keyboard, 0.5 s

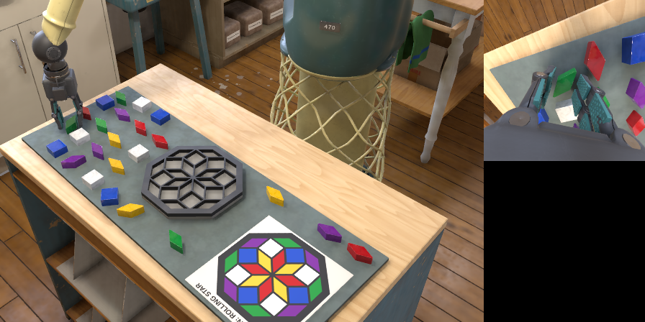R -498 944 1260, 1 100 0, 98 -1 19, 42. Base. Camera 987, -1 66 75, 100 1 0

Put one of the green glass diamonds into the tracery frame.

> r6 x22
